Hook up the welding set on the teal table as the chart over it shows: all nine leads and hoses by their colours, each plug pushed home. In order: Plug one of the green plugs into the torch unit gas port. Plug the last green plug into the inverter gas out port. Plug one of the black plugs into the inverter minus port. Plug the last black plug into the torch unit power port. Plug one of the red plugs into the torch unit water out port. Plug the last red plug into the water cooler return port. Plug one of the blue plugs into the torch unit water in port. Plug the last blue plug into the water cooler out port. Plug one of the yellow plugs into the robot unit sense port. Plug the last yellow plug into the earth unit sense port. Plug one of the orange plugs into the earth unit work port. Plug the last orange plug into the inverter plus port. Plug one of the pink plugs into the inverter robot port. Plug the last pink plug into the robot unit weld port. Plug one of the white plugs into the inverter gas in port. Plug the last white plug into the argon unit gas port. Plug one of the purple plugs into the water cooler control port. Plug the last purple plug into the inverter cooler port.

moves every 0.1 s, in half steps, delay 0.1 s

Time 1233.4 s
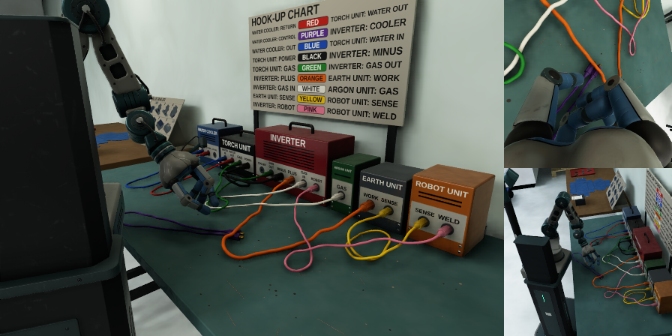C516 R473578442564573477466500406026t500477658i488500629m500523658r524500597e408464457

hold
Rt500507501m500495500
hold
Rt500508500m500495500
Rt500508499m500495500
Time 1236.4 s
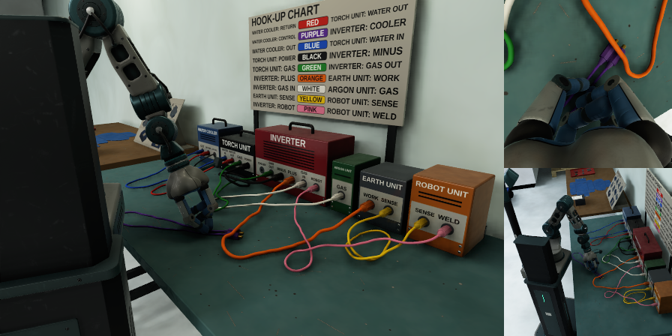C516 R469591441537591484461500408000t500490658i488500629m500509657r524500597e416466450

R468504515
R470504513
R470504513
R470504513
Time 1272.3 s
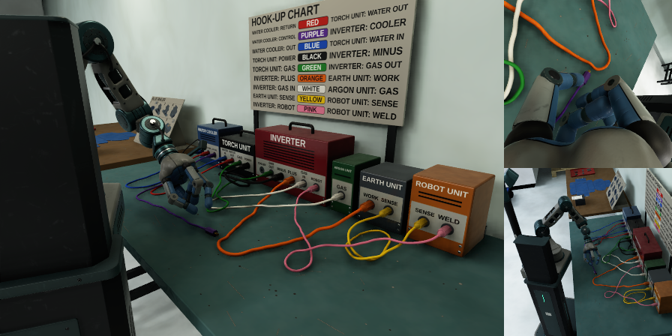C516 R467580446555565448432500427025t500478657i488500628m500522657r523500597e400479468

R519508482
R521514476
R520520478
R517526481
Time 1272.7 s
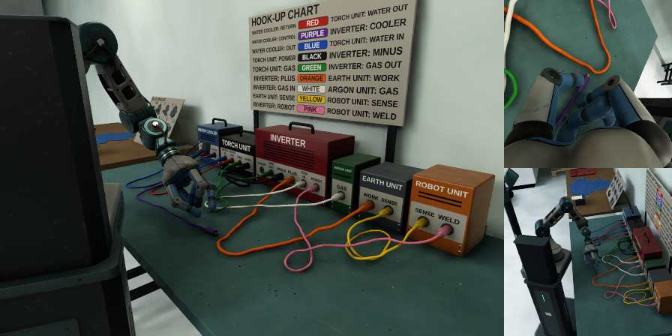C516 R470582442555565448432500427025t500478657i488500628m500522657r523500597e405480467

R515528484
R511528488
R508526491
R505524494
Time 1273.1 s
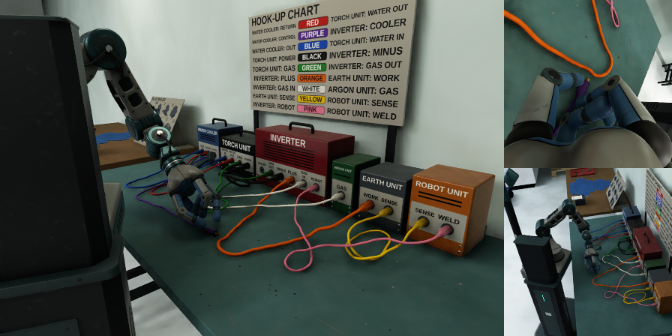C516 R473587439555565448432500427025t500478657i488500628m500522657r523500597e409484468

R505520497
R503516497
R501512499
R500508500
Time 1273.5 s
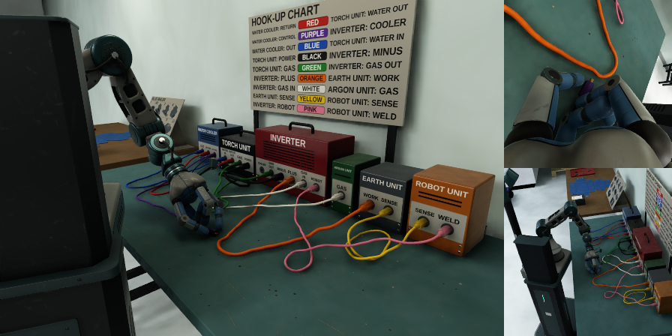C516 R474591438555565448432500427025t500478657i488500628m500522657r523500597e411487469

hold
hold
Rt500508501m500495501
Rm500492498
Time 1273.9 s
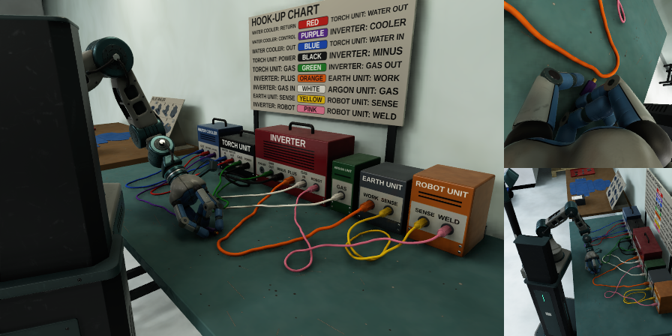C516 R474592438555565448432500427025t500478657i488500628m500522657r524500597e412488469

Rt500509500m500491497
Rt500510499m500489496
Rt500511498m500489495
Rt500514495m500488494
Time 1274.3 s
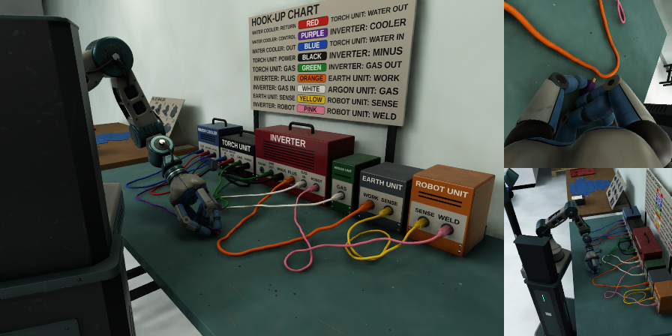C516 R474592439556565448432500427013t500485659i488500628m500517657r524500597e412488469

Rt500515492
Rt500511493
Rt500507494
Rt500504496
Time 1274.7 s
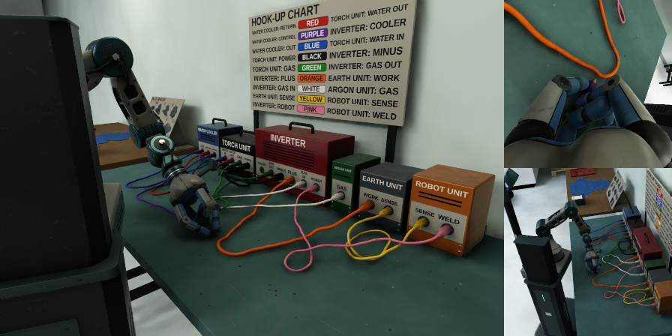C516 R474592439556565448432500427011t500489659i488500628m500519658r524500597e412488469

Rt500503496
Rt500505495
hold
Rt500504501m500490496
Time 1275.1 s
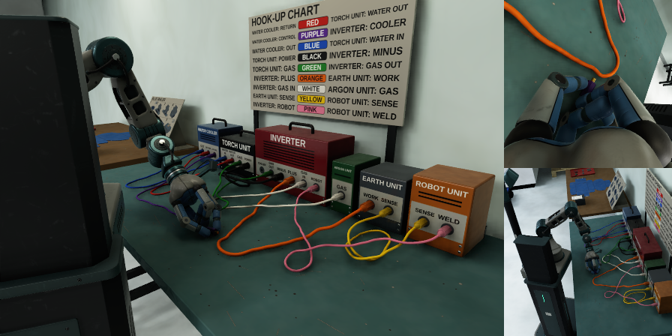C516 R474592438555565448432500427012t500486657i488500628m500517657r524500597e412488469

Rt500508501
hold
Rt500510498
Rt500511495m500489495
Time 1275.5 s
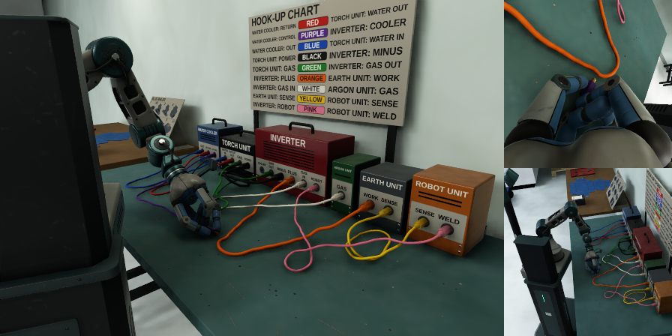C516 R474592439556565448432500427012t500487660i488500628m500518658r524500597e412488469

Rt500509494
hold
hold
hold
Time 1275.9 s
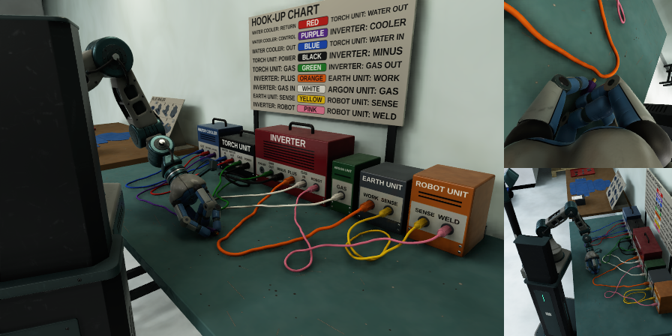C516 R474592439556565448432500427012t500488659i488500628m500518658r524500597e412488469

hold
R499484501
R498464506
R494444513500488500500
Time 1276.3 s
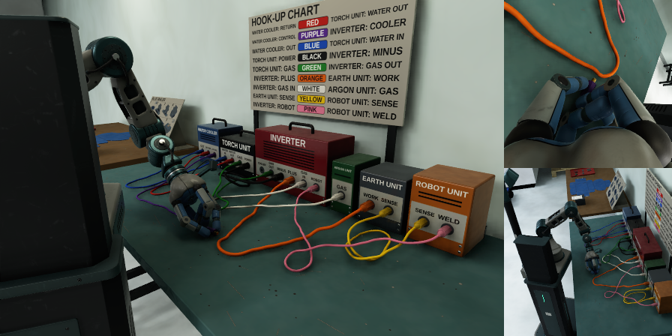C516 R474591439555565448432500427012t500488659i488500628m500518658r524500597e411487469

R490434520499476501500
R486430531499468501500
R486430543500464500500
R483434552500462500500
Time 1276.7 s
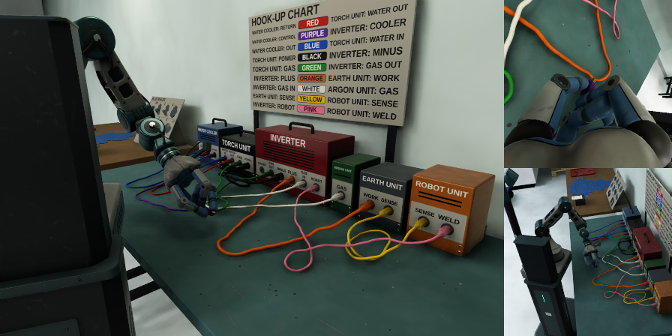C516 R472577444563565459446500416012t500488659i488500628m500518658r524500597e399473461

R484438558500462503500
R487444563500462503500
R490450569501460501500
R493456571500460500500
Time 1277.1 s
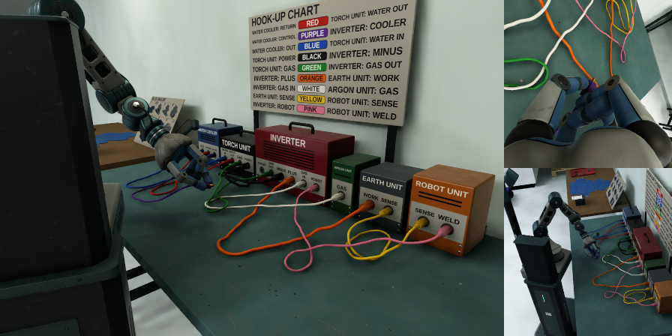C516 R468564457572566478471500404012t500488659i488500628m500518658r524500597e387464452

R499462574499462501500
R506470578500464503500
R512476580501468501500
R520486582501478501500
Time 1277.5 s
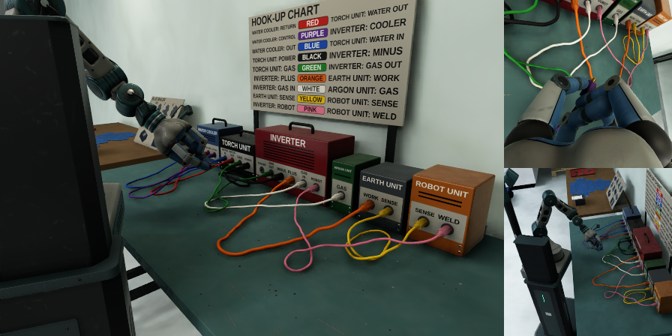C516 R468557471574567495495499400012t500488659i488500628m500518658r524500597e383461448

R529496585500484503500e519516527
R536508583499480504500
R539514580500474506500
R543522578500470506500
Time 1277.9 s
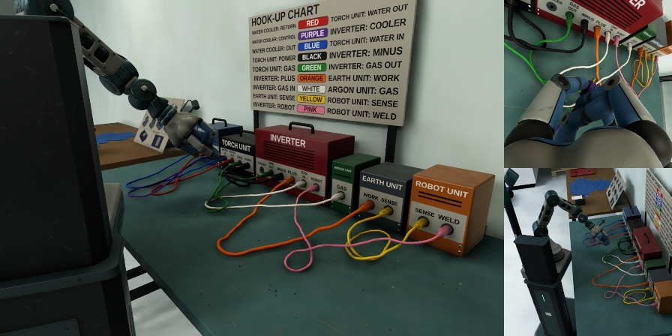C516 R475557491572569508512498401012t500488659i488500628m500518658r524500597e389464455

R548530575500470506500
R548536569500470506500
R548542567500470506500
R549546562500470506500
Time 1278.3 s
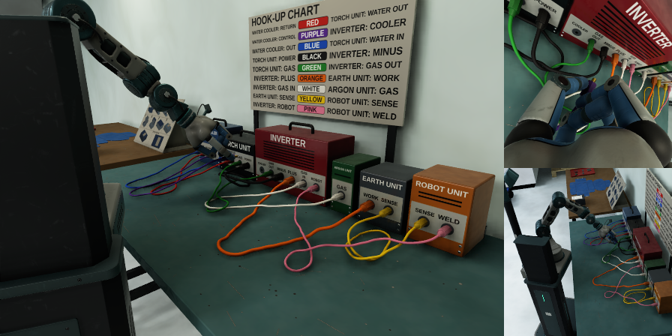C516 R483562505567572520530498405012t500488659i488500628m500518658r524500597e397468460

R550550555500470506500
R545550546500472506500
R539548537499476504500
R532542531499480504500
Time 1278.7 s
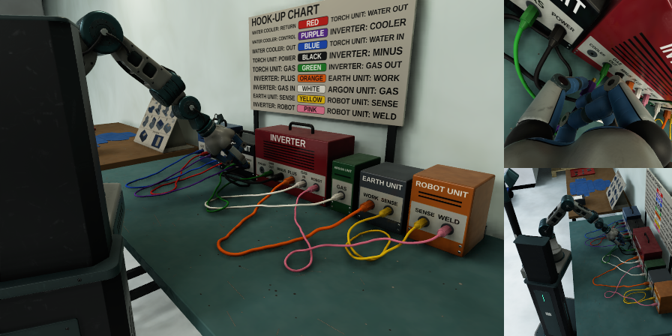C516 R492572517559574532549499413012t500488659i488500628m500518658r524500597e410475466

R525536523500484503500
R519530514501490501500
R513522509e519524503
R506512505500498500500
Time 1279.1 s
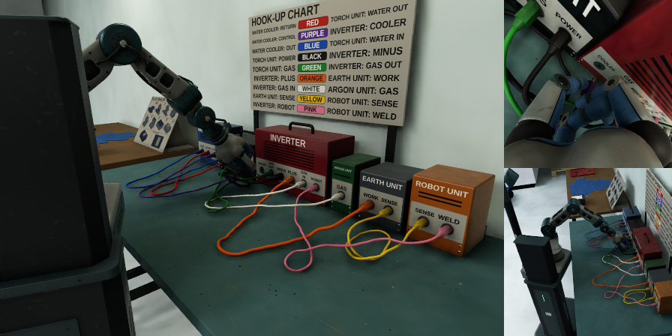C516 R498581523553576538559500419012t500488659i488500628m500518658r524500597e420482470

R501504501
hold
hold
R507500504503498497500
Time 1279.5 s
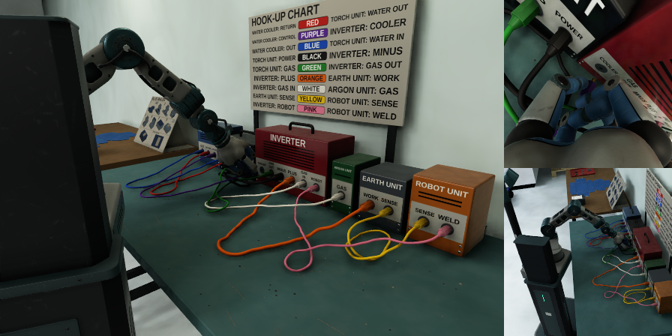C516 R499582524553576538559499419012t500488659i488500628m500518658r524500597e420483470

R510498509504498496500
R515498510505498494500
R511498512505498497500
R509500508504498498500
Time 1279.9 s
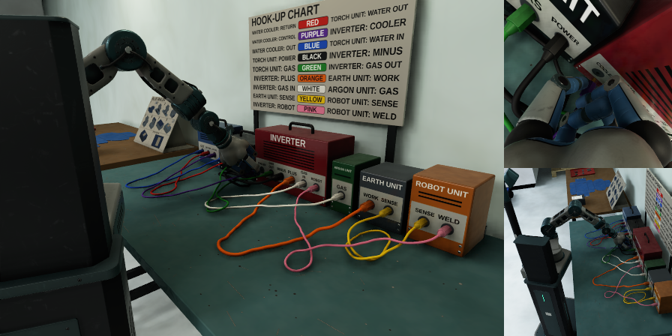C516 R501581526555573541560500420012t500488659i488500628m500518658r524500597e421484470

R507500507
R506500502501500499500
hold
R500500500
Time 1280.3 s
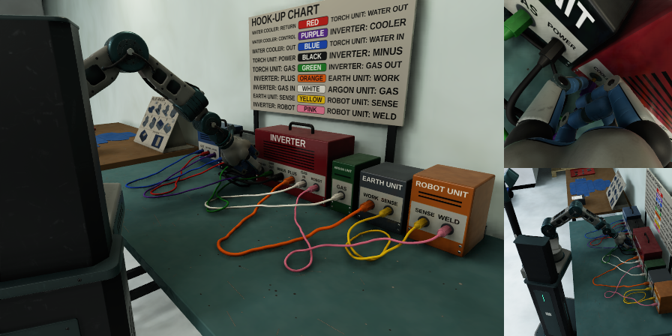C516 R502581527555572542561500421012t500488659i488500628m500518658r524500597e422485470

hold
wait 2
R500498503
hold
R503500503
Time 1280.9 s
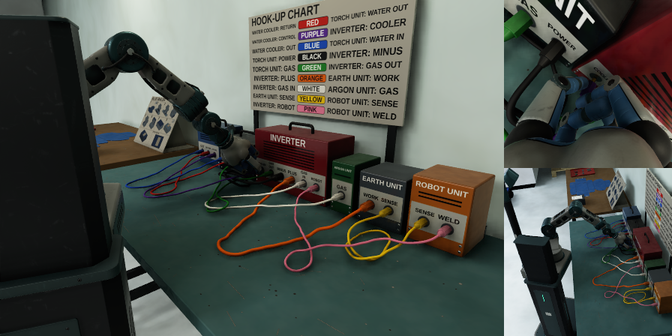C516 R502581527555572543561501421012t500488659i488500628m500518658r524500597e422485470

R506500502
R506500505
R504500504
R503500503
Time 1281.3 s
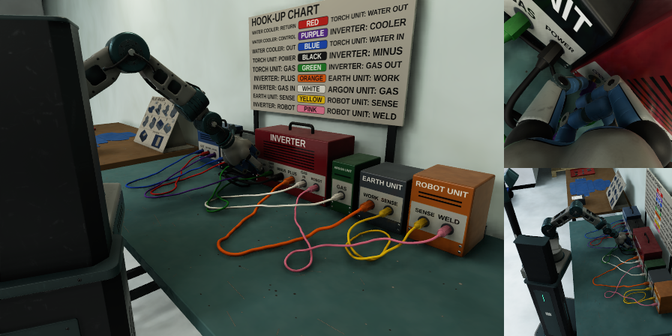C516 R503581528555572542561501420011t500488659i488500628m500518658r524500597e423485471

hold
hold
R504500504
R506500505
R507498507
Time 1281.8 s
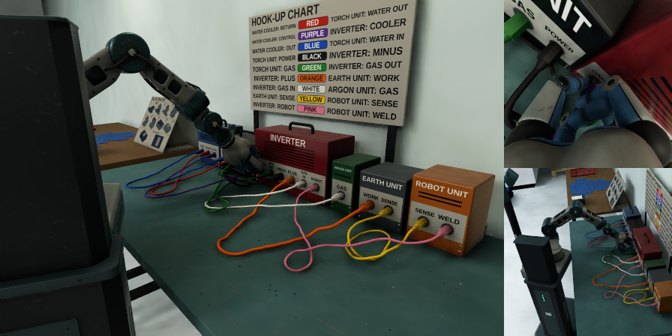C516 R503581528555572542561501420011t500488659i488500628m500518658r524500597e423485471

R509498508
hold
hold
hold
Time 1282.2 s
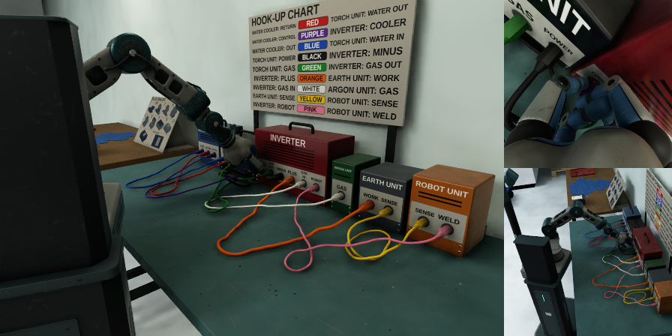C516 R504581528555572542561501420011t500488658i488500628m500519658r524500597e423486472

R507498507
R509498508
hold
hold
hold
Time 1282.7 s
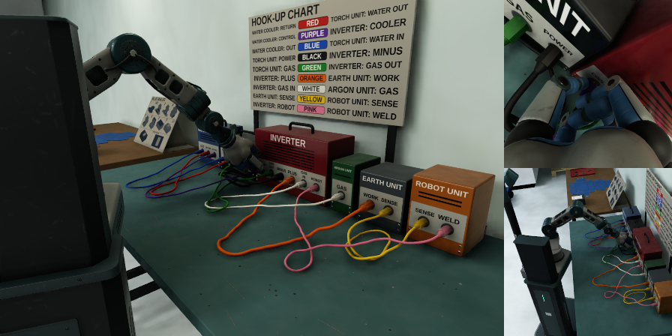C516 R504581529555572542561501420011t500488658i488500628m500519658r524500597e424486472

R506498502
R504498501
hold
R504498501
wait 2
Rt500492499m500504500
Rm500506500
Rt500492499
Rt500491500m500503500
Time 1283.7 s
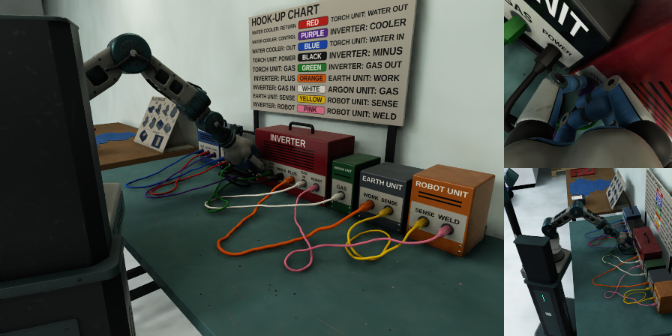C516 R504581529555572542561501420019t500483657i488500628m500521658r524500597e424486472

Rt500495501m500499500
Rt500498501
Rt500501501
Rt500502500
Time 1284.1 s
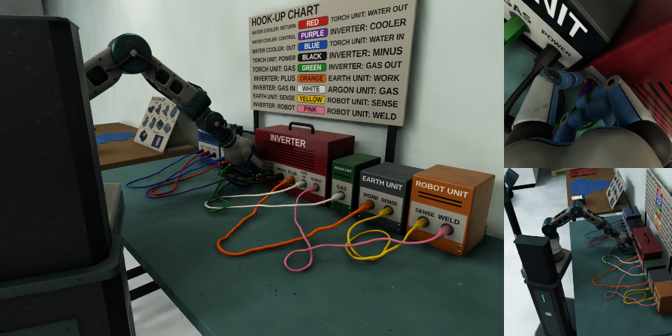C516 R504581529555572542561501420026t500477658i488500628m500522658r524500597e424486472

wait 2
R491498495499498501500
R484496488496498504500
R479500484493496507500
R481506486493494507500
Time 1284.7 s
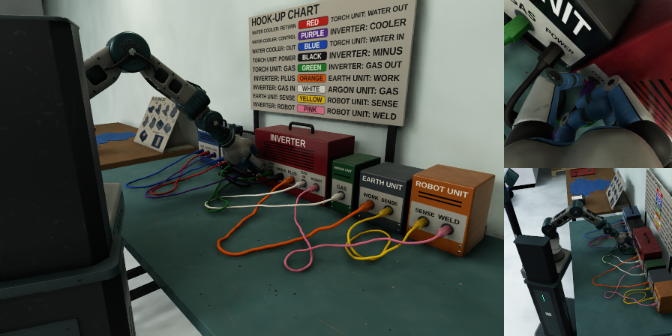C516 R503580528554573542561500421026t500478658i488500628m500522658r524500597e423485471

R485512490497494503500
R487514491501496496500
hold
R497502497501500499500
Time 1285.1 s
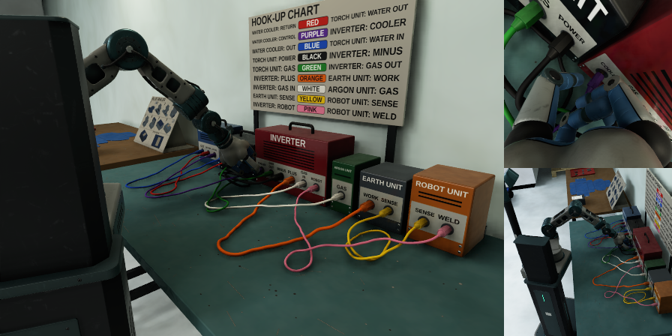C516 R499583525551574543564499423026t500478658i488500628m500522658r524500597e422484469

hold
hold
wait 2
R501498501
hold
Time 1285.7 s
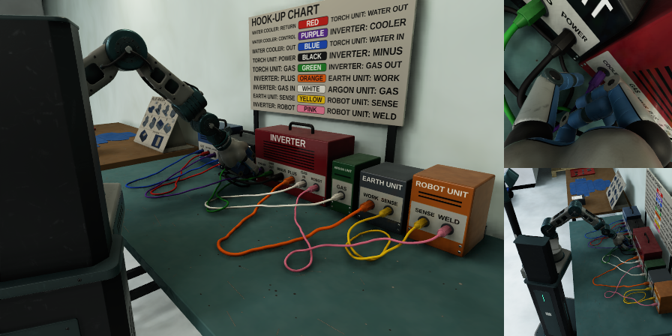C516 R499583525552574543564500423026t500478658i488500628m500522658r524500597e422484469

hold
hold
Rt500508502m500491498
Rt500508502
Rt500510499m500491497
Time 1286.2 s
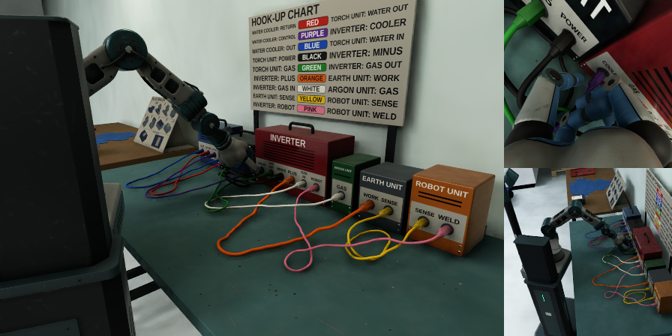C516 R499582525552574543564500423022t500479659i488500628m500521658r524500597e422484469

Rt500507498m500491497
Rt500505498m500490496
Rt500507497m500490496
Rt500509496
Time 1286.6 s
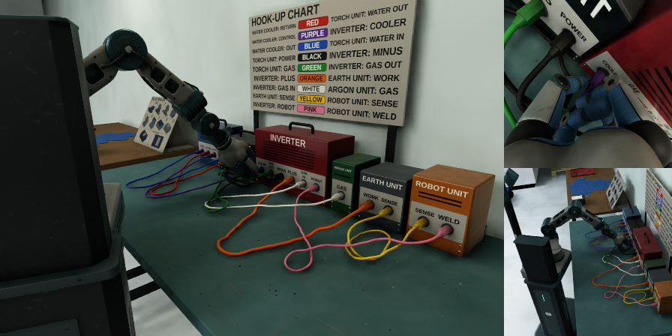C516 R499582525552574543564500423006t500488659i488500628m500513656r524500597e422484469

Rt500511494
Rt500512493
Rt500512493
Rt500512493
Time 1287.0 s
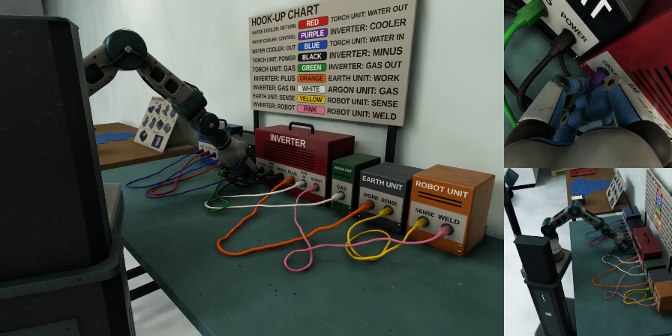C516 R499582525552574543564500423004t500490657i488500628m500513656r524500597e422484469

hold
hold
R506498500
R508496500
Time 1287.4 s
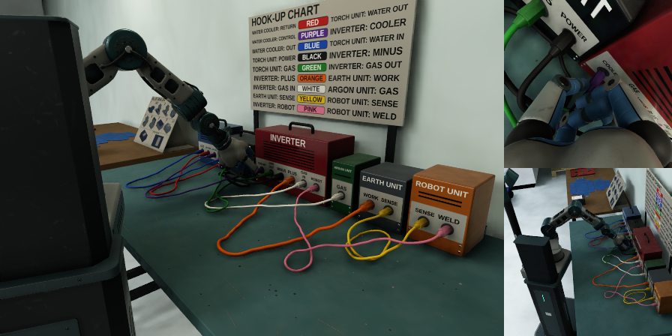C516 R499582525552574543564500423004t500491657i488500628m500514656r524500597e422484469

R511496502
R512498505
R515498508t500499501
R516492509t500498502
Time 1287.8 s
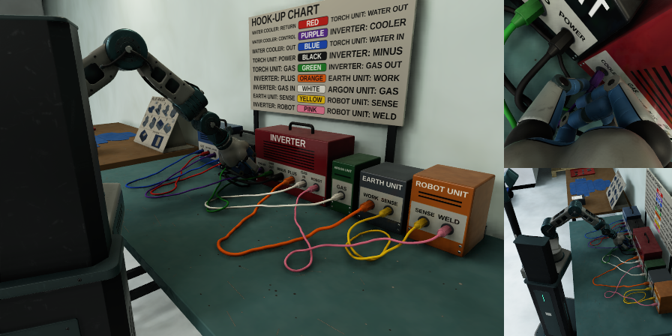C516 R500582525551575542564500423004t500491657i488500628m500514657r524500597e423484469

R519490509
R520492510
Rt500504498
Rt500507497
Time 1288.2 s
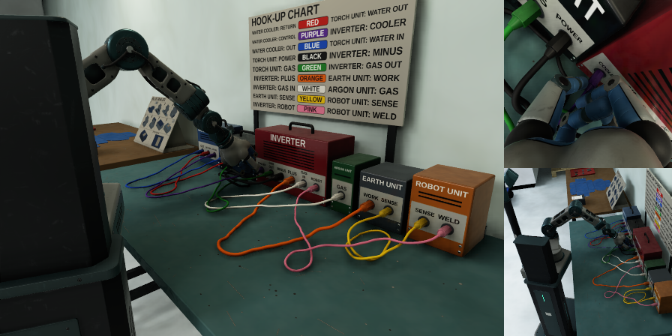C516 R501582525550575542564500424005t500488659i488500628m500512656r524500597e423484470

hold
hold
R509496502
R504498496
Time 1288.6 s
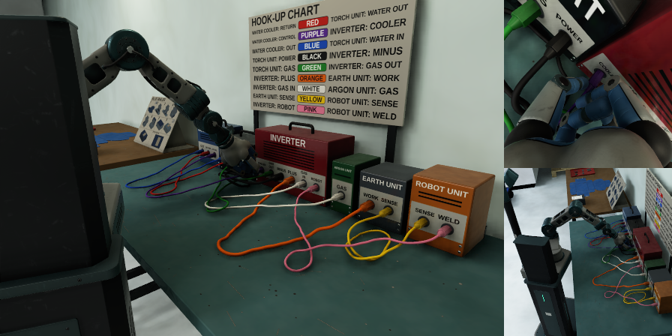C516 R501582525550575542564500424005t500488659i488500628m500512656r524500597e423484470

R504498496
hold
R503504500t500504497
Rt500506495
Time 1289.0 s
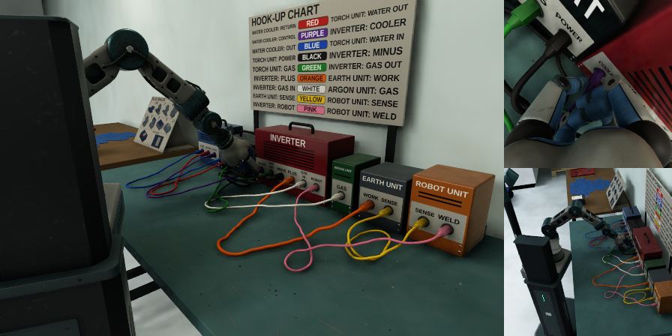C516 R501582525551574543564500424005t500488659i488500629m500512656r524500597e423484469

Rt500508494
Rt500510493
Rt500492499m500505500
Rt500492499
